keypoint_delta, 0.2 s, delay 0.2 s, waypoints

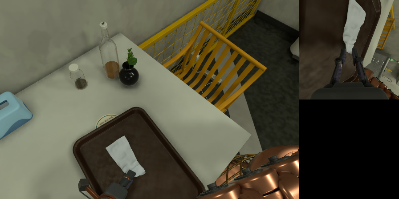R -41 671 105, 32 71 63, 32 -71 63, 18. Camera 718, 3 86 52, 100 -4 0

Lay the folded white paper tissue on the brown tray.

R496494494
